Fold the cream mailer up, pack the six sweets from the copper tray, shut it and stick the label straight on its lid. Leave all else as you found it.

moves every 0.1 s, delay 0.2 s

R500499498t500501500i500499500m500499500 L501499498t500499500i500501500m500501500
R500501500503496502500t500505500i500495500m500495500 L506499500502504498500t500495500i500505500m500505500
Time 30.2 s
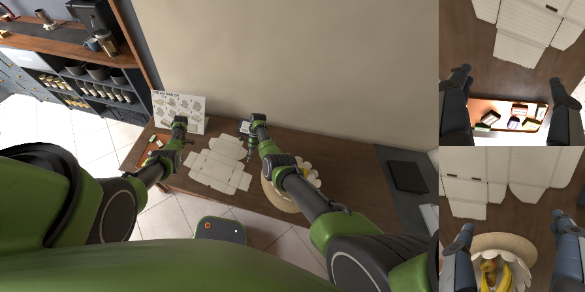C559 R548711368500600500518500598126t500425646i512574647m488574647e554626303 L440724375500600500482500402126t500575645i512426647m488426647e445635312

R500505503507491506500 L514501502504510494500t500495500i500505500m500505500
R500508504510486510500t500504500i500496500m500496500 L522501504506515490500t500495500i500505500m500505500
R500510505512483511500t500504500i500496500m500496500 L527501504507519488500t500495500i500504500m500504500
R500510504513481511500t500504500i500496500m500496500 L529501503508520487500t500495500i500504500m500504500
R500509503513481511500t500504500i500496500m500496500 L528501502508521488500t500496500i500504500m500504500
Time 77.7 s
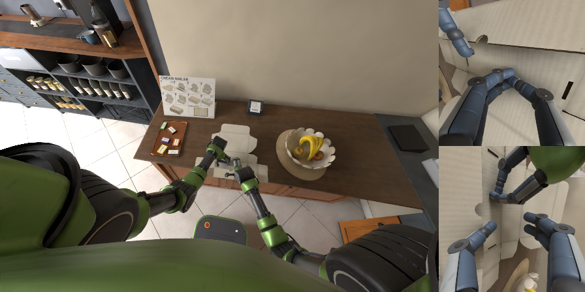C559 R525713346489558581491418557049t500462647i512528646m488528647e559655230 L512730356550586491415551516000t500498642i512496645m488496646e462650284

R512480455497485499500t500490499
R518488454496479499500t500492500
R521495457496476499500t500497500
R521497460497475499500t500503500
R520499464497475498500t500508500
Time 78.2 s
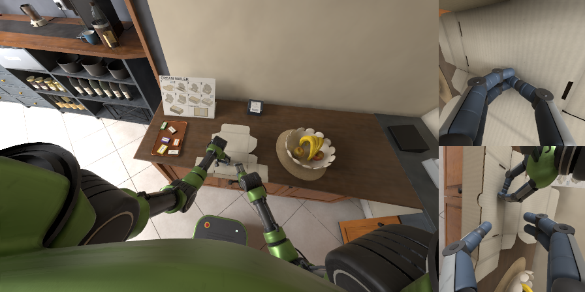C559 R528705331476560577482420557057t500454646i512528646m488528647e562652215 L512730356550586491415551516000t500498642i512496645m488496646e462649285

R519501468497474498500t500513499
R519504474497474497500t500513499
R519507480497475497500
R519509485497475497500t500505500
R518510488497475496500t500502500
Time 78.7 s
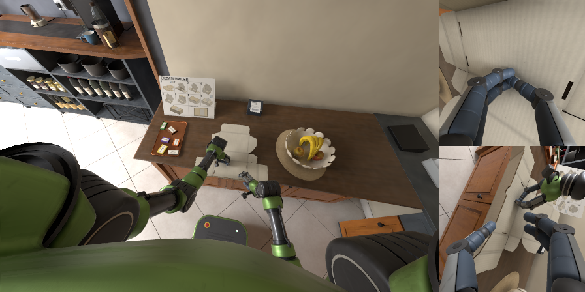C559 R535705318455563563463423551045t500466646i512528646m488528647e558650207 L512730356550586491415551516000t500498642i512496645m488496646e461649285

R517510490497475496500
R516510491497475496500
R517512492497475496500
R518515494497474497500
R519522498498474497500
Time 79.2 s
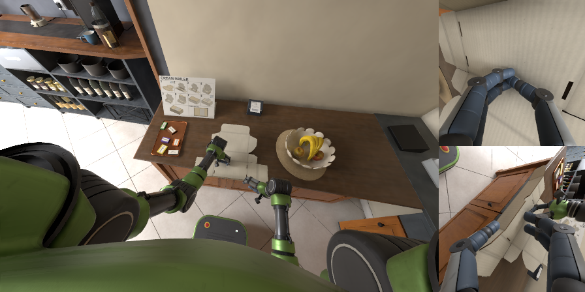C559 R541709313440568542444426537040t500471646i512528646m488528647e552651211 L512730356550586491415551516000t500498642i512496645m488496646e461649284

R519527502498476498500
R514523503499482499500
hold
R503506501
hold
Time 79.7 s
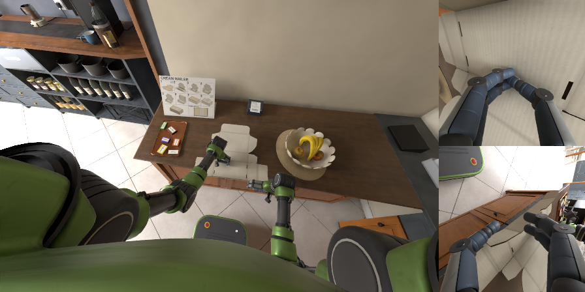C559 R548717311431570518432429518040t500471646i512528646m488528647e552654222 L512730356550586491415551516000t500498642i512496645m488496646e461649284

hold
hold
hold
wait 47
R504503513500497500500
R508506525500494499500
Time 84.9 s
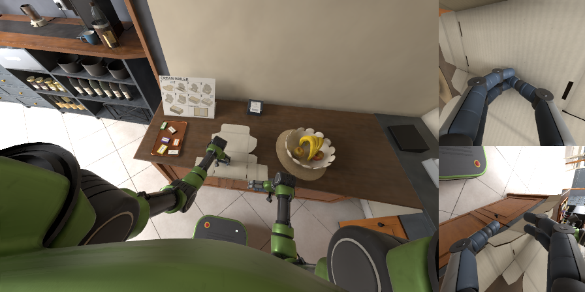C559 R549719311431571516431429516040t500471646i512528646m488528647e552654223 L512730356550586491415551516000t500498642i512496645m488496646e461649284

R511503536500494499500
R510498540
R504493541500498500500
R496490540
R486490537
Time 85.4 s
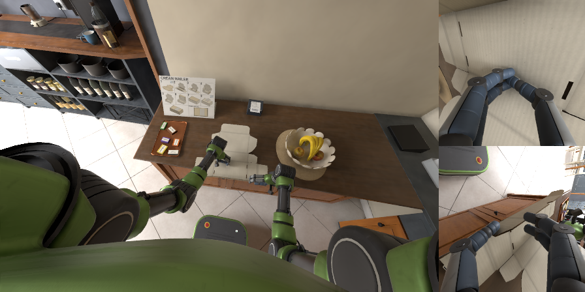C559 R552719323431571512430430512040t500471646i512528646m488528647e556655237 L511730356550586491415551516000t500498642i512496645m488496646e461649284

R477491532
R468493525
R462496516t500502499
R459498505
R459502495
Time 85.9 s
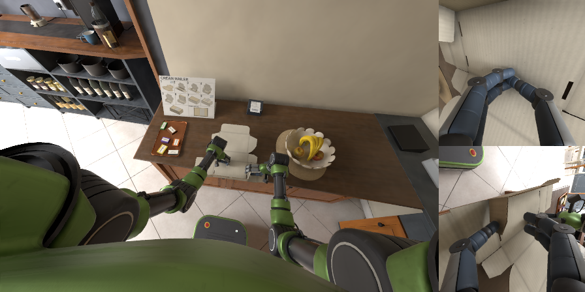C559 R543716335431571512430430512041t500470646i512528646m488528647e557654246 L511730356550586491415551516000t500498642i512496645m488496646e461649284

R464504484
R470506477t500501500
R480505479
R492503489t500501501
R510497508
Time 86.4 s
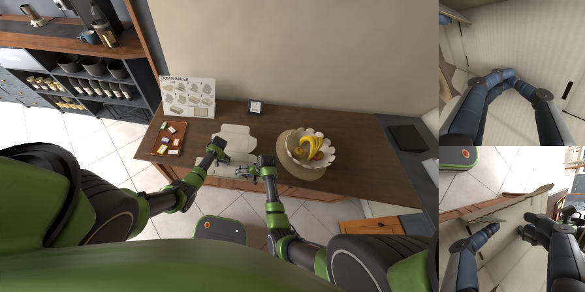C559 R530717331431571512430430512039t500471645i512528646m488528647e556655242 L512730356550586491415551516000t500498642i512496645m488496646e461649284

R527491524
R541490531500502500500t500499500
R550493530500503500500
R553501527500506500500
R554509527500508500500
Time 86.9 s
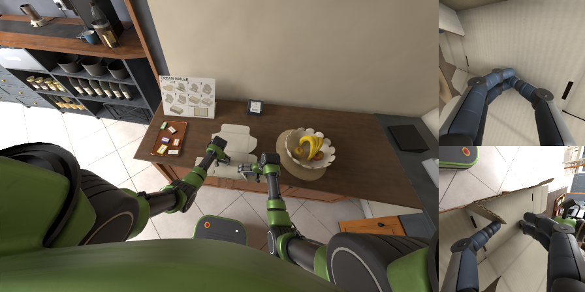C559 R537715336430571513430429512039t500472646i512528646m488528647e557655245 L512730356550586491415551516000t500498642i512496645m488496646e462649284

R552516529500509500500
R549518532500509499500
R542517539500507499500
R534515545
R528512551
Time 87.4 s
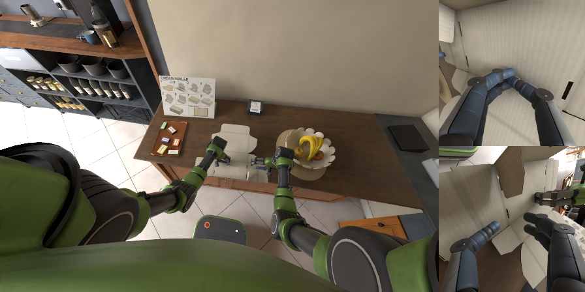C559 R559720349432570520433429520039t500471646i512528646m488528647e563652260 L511730356550586491415551516000t500498642i512496645m488496646e461649284

R522510551500501499500
R507506538
R490503522
R475501509
R470498502
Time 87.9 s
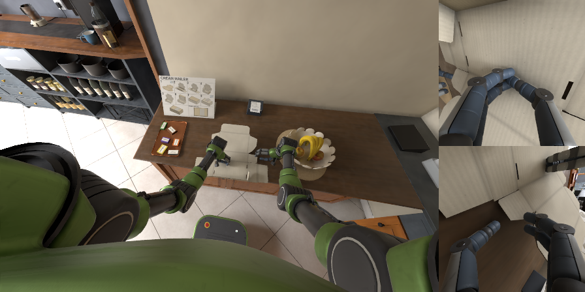C559 R567724366432570521433429521039t500471646i512528646m488528647e569644279 L511730356550586491415551516000t500498642i512496645m488496646e461650284

R476489494
R484479487
R486473482
R481472481
R474475484
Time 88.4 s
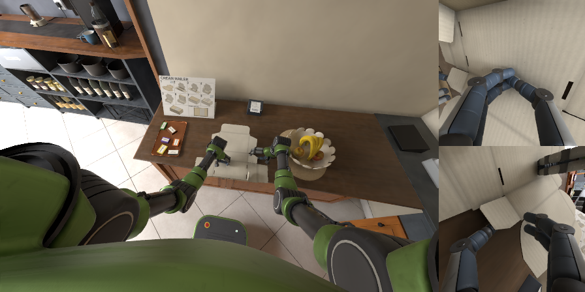C559 R557719364433571522432430521040t500471646i512528646m488528647e564647274 L512730356550586491415551516000t500498642i512496645m488496646e461650284

R468479489
R463487495
R461494501
R461503507
R464511512t500502499
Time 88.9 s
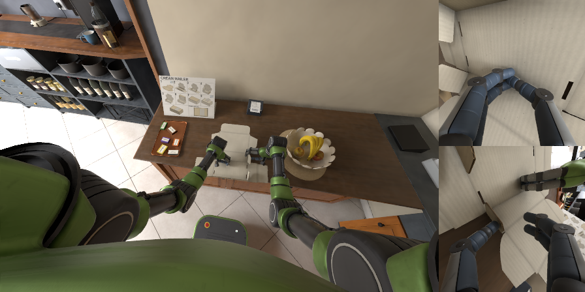C559 R547712360433571522432430521041t500470646i512528646m488528647e561650267 L512730356550586491415551516000t500498642i512496645m488496646e461650284

R470519517
R477523519
R486518514
R495509507
R508492493
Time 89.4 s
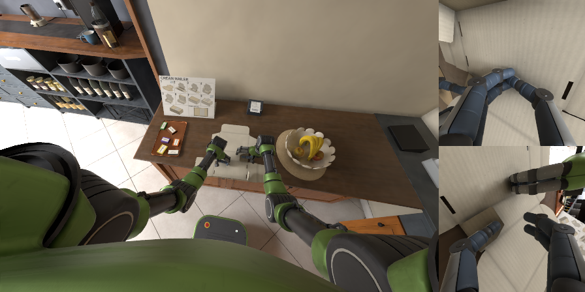C559 R534718366433571521432430521039t500472645i512528646m488528647e557647274 L512730356550586491415551516000t500498642i512496645m488496646e461649284

R522479482t500499501
R537476478
R546481481
R537489488
R523495494
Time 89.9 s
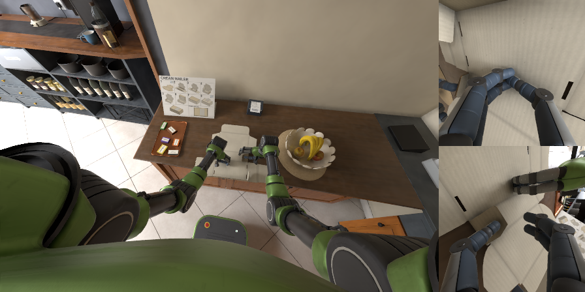C559 R540713362433571522432430521039t500471646i512528646m488528647e558649269 L512730356550586491415551516000t500498642i512496645m488496646e461650284

R508498498
hold
hold
hold
hold
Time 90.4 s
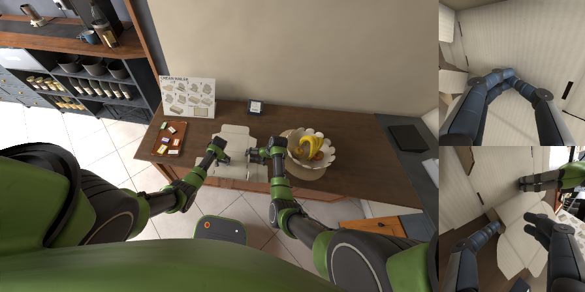C559 R548711359433571521432429521040t500471646i512528646m488528647e561650267 L512730356550586491415551516000t500498642i512496645m488496646e461649284

hold
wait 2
R499482497499499499500t500505500i500495500m500495500
R496467494498497498500
R485470485495493494500t500506500i500495500m500495500
R473487477492489491500t500506500i500495500m500495500
